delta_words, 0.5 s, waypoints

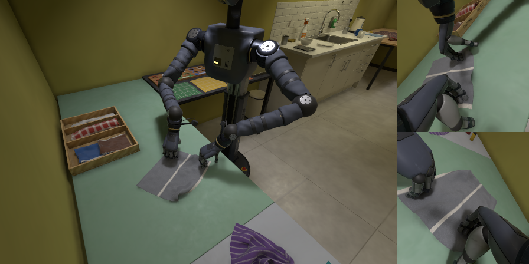R -102 716 731, 5 98 20, -21 20 -96, 66, tips 10 -26 116, 21 54 125, 4 56 125, -13 57 122, -28 77 110. L 58 717 686, 4 100 4, 100 -4 8, 36, tips 14 -3 124, 21 -54 125, 4 -54 124, -12 -56 122, -28 -76 109. Base. Camera 732, 1 61 79, 100 -2 0

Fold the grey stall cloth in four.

R right 20 down 3 away 40 tipnear 1 cw 5 open 1t500498499i500502500m501501500r500500500l500501500 L right 13 down 4 away 15 cw 2 tipright 1 open 1t500500500i500499500m500498501r500500500l500500500 B500500500
